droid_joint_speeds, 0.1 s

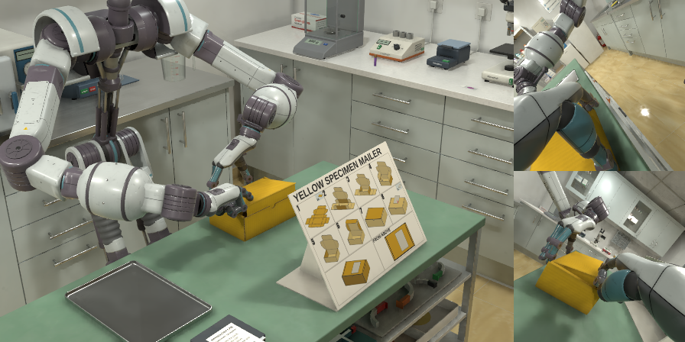R joints 71 46 -64 80 131 -60 -81, 721 -142 957, 1 47 -88, 4 88 47, 0, tips 44 96 117, 41 137 150, 8 50 80. L joints 63 37 -58 111 78 -71 -40, 564 -8 946, 10 -1 -99, 14 99 0, 119, tips 22 13 152, 30 -127 154, 5 -129 154. Torso joints 529. Base. Camera 1962 -1328 1905, -63 65 -42, 72 69 -2

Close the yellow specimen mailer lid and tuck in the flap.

[-0.06, -0.07, 0.02, -0.11, -0.02, -0.01, -0.08, 1.00, 0.000, 0.000, 0.000, 0.000, 0.000, 0.000, 0.000, 0.000, 0.000, 0.00, 0.00, 0.00, -0.01, 0.00, 0.00, -0.01, 0.00, 0.000, 0.000, 0.000, 0.000, 0.000, 0.000, 0.000, 0.000, 0.000, 0.000, 0.000, 0.000, 0.00]
